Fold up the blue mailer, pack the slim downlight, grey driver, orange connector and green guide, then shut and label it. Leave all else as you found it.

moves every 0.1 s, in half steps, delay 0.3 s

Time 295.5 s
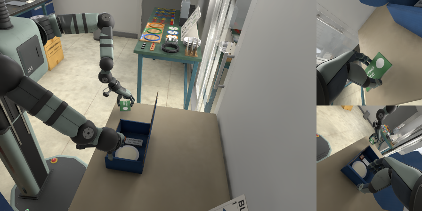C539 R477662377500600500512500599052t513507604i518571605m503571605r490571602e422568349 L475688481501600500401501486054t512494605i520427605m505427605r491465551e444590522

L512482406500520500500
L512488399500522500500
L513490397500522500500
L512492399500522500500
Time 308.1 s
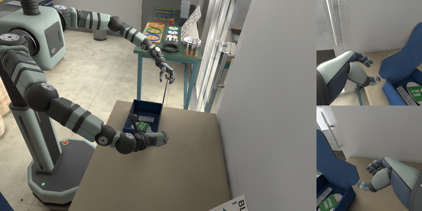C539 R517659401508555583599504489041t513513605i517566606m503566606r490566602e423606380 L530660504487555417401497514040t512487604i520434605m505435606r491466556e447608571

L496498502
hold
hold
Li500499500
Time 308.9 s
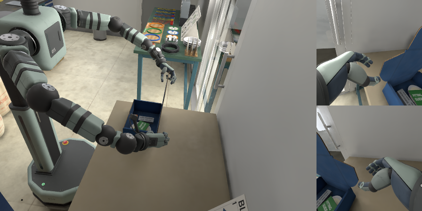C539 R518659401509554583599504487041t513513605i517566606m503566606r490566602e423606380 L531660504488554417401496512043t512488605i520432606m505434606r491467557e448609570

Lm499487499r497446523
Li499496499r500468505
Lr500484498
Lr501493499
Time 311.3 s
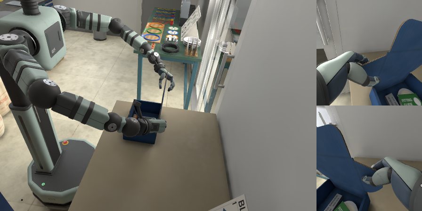C539 R519659420509554583599504487000t513530605i517543606m503544606r490544602e424603381 L528659487487554417401496513034t512487605i517441606m504439606r489442602e450608563

Rr501496498 Lt500494500i500506500m500506500r500505500
Ri499485493 Lt500494500i500506500m500506500r500505500
R498496503 Lt500494500i500506500m500506500r500505500
Lt500494500i500507500m500506500r500506500
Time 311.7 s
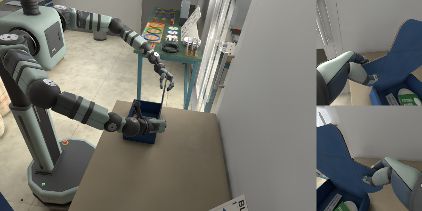C539 R519659420509554583599504487000t513531604i517541605m504542604r489542602e424603381 L528659487487554417401496513020t512480605i517448606m504447606r489448602e450608563

Lt500494500m500506500r500506500
R496496502 Lt500494499i500504499m500505499
R496496502500510500500e494508494 L495498502501490498500t500494499i500502499
R494498503500524500500 L493498501501476498500t500498499m500501499r500502500
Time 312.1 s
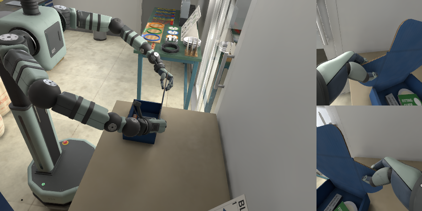C539 R519659420509554583599504487000t513531604i518541605m504542604r489541603e425603382 L528659487487554417401496513006t512473605i517455606m504454606r489454603e450608563

R489496503497534501500 L490498501502466501500t501489497i500507498m500503499r500505500e489508524
R489496503497538501500 L490498501502462501500t502480492i499512495m500506497r501504498e490508517
R493496505498538499500 L490498501500462500500t503475488i498515493m500507496r501506497
R493498505500538500500i498486493r501494497 L491498500501462498500r502507496
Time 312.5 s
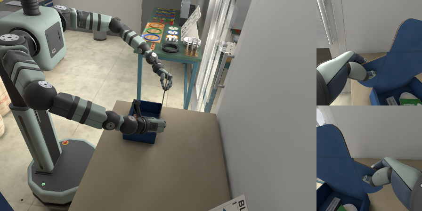C539 R519659420518555582597504476000t513531604i518541605m504542604r489542603e422603379 L528659487497555417400497502001t512470605i518457605m504457605r489457603e450608566

R492498507500538500500 L491498500501462498500i498512494r501506497
R489498507500538500500 L489498499502462501500t504476489
R486498508497538501500 L485498498500462500500
R486498508497538501500 L486498497500462500500
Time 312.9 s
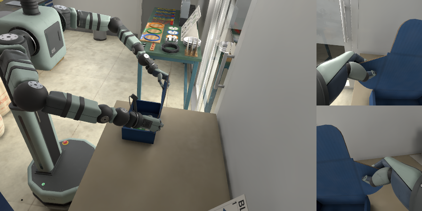C539 R519659421539556573587504451000t512531604i518541605m504542605r489542603e418602376 L527659487519556419403497475000t512469604i519460605m503458605r489458603e448609569

R488498509500538500500t505524489m500494497r502492496 L486498497500462500500
R490498510500538500500 L487498495502462501500
R491498511500538500500 L487498495502462501500
R490500513499538502500 L488498493500462500500e504536456
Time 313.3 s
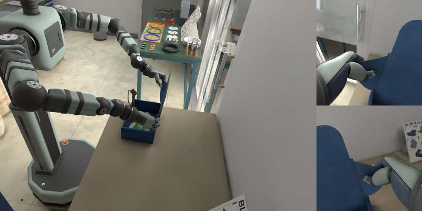C539 R517659421557557559571503429000t512531604i518541605m504542605r488543603e417602375 L526659487540556428414497450000t512469604i518459605m503458605r489457603e448610567

R490500513499538502500 L488500493501462498500
R490500513498538499500e533534535 L489500491500462500500r502508496
R492500514498538499500 L491500492500462500500
R492500514500538500500 L489500491500460500500
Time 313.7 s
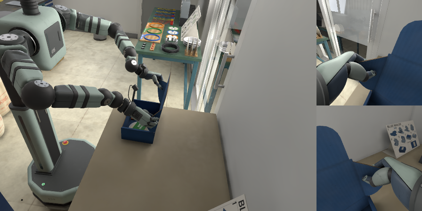C539 R516659422571557542549503413000t512531604i518541605m504542605r489543603e421603379 L524659486558557442430498429000t512469604i518459605m503458605r489457603e450615560

R493500512502528501500 L491500495500470500500
R496500507502516501500
L497500501
R498500503i499487494r502492496
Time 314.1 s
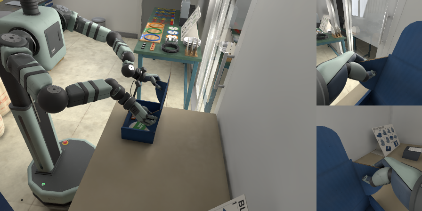C539 R515659423579557522526501403000t512531604i518541605m504542605r489543603e427611386 L523659485571557460451499413000t512469604i518460605m503458605r489457603e449623549

hold
hold
hold
R496500507500500500500 L497500498t505477490m501506497
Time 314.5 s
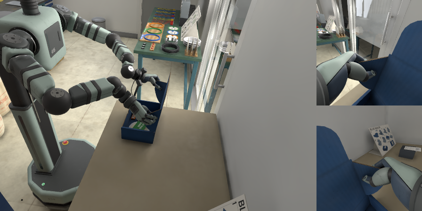C539 R514659424580557519522501402000t512531604i517541605m504542605r489543603e429616389 L522659485572557462454499411000t512469604i518460605m503458605r489457603e448625546

R496500511t505522490i501489495m500495497 L494500494t505479492i498511495m501505498
R495500513t504520492m500496498 L492500491t505481492i498510495
R494500515t504519492i501489496 L491500488t504482493m500504498
R496500516r501495497 L492500486i498510495
R497500517t503518493 L494500487t503483494i500510496
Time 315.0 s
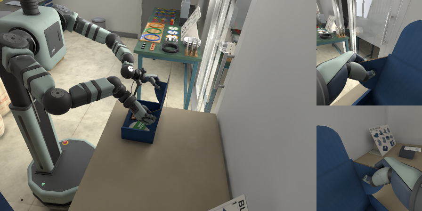C539 R514659424580558518522501402000t513532604i515541605m504542605r489542603e429617390 L522659485573557462454499411000t512469604i518459605m504458605r489457603e448625546

R497500517 L495500485r501505498
R498500520t502517493i502487495r501497499 L495500485t503484494r501504498
Ri502488495r501498499 Li497513495
Ri502487495 Lr501502499
